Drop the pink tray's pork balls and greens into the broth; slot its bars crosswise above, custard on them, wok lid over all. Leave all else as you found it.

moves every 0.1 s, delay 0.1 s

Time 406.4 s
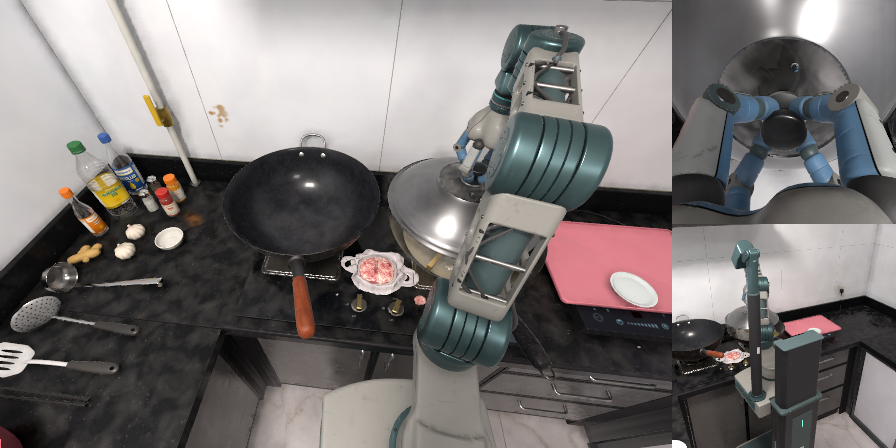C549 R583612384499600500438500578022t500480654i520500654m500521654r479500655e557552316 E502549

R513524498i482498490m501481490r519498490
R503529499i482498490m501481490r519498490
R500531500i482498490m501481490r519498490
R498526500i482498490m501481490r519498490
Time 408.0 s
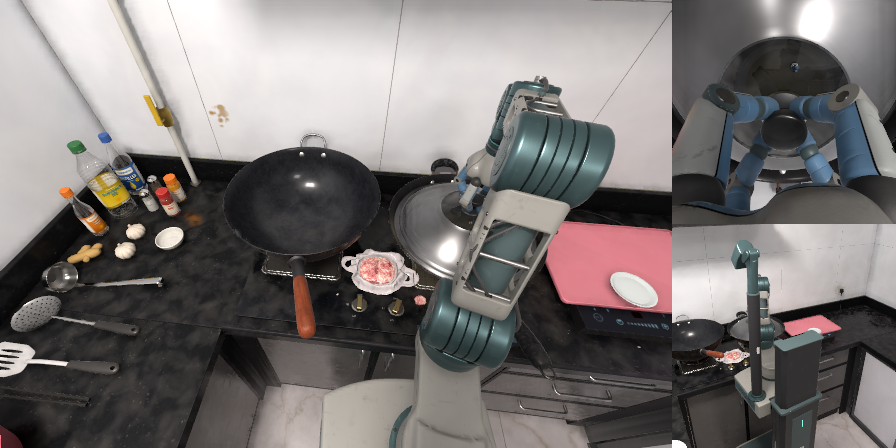C549 R588635383501600500438500578022t500480654i520500654m500521655r480500655e560553319 E502549

Rt500497500i503500500m500503500r497500500
Rt500495500i504500500m500505500r495500500
Rt500480502i519500502m500519502r479500502
Rt500477503i527500502m500524502r477500502
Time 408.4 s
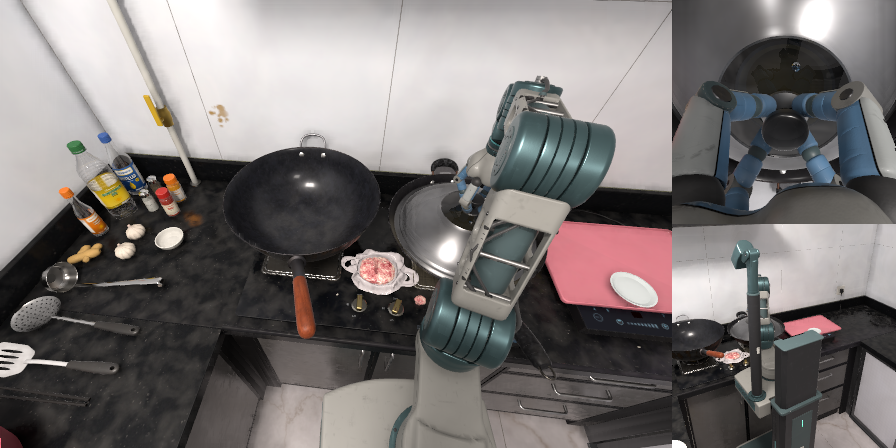C549 R588635383500600500438500578032t500475655i525500655m500526655r475500655e560553319 E502549

Rt500483502i520500502m500518502
Ri509500501
hold
R500499500
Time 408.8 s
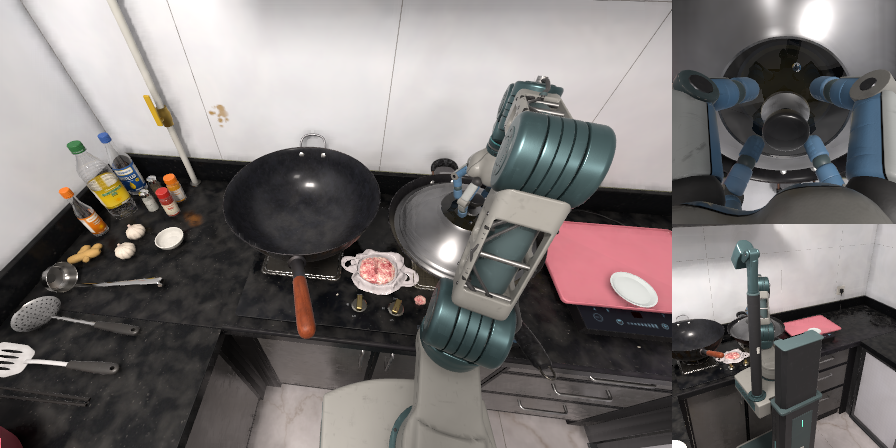C549 R588635383500600500438500578073t500454657i547500657m500546658r454500657e560553319 E502549

R500492499t500499500r499500501
R500484499
R499475500
R498470498t500497500i502500500m500503500r498500500
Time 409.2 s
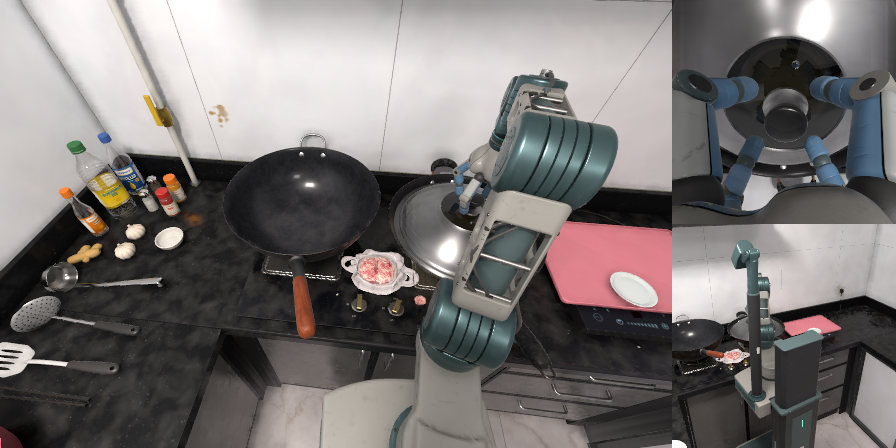C549 R588630383500600500438500578074t500453657i547500658m500547658r453500658e560553318 E502549

R497470491
R495474482t500495500i505500500m500506500r495500500
R491477473
R488480468t500496500i505500500m500505500r495500500
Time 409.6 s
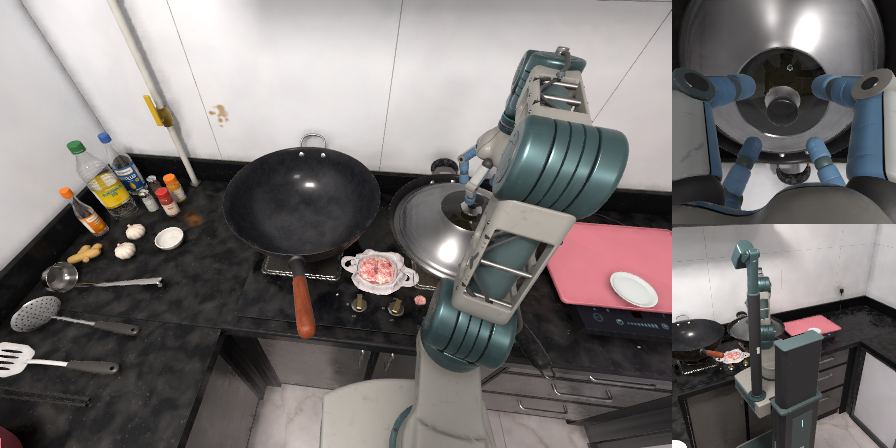C549 R587618378500600500438500578083t500449657i550500658m500551658r450500658e558551313 E502549

R490484472t500497500
R493489480
R497494490
R499498496
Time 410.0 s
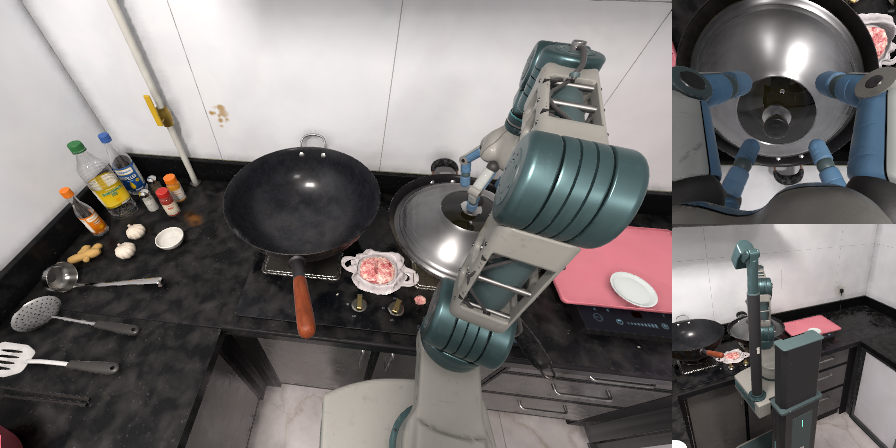C549 R583612367500600501438500578089t500446657i554500658m500554658r446500658e553549302 E502549

hold
hold
hold
hold
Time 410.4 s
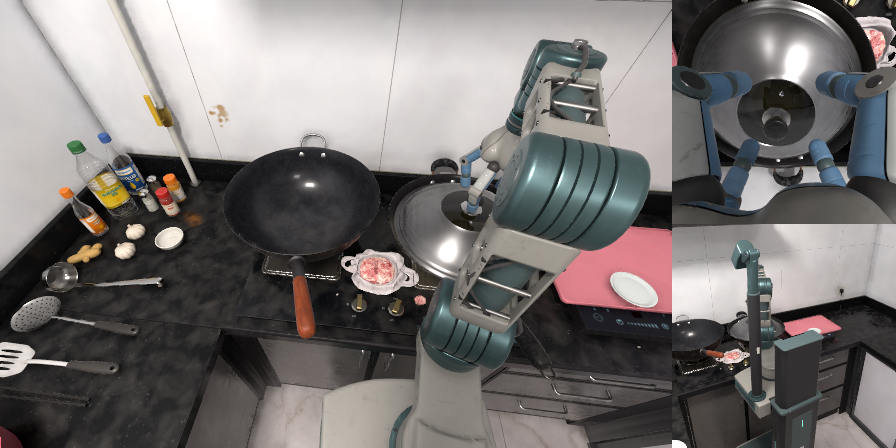C549 R583611367500600500438500578089t500446657i554500658m500554658r446500658e553549301 E502549

hold
hold
hold
hold
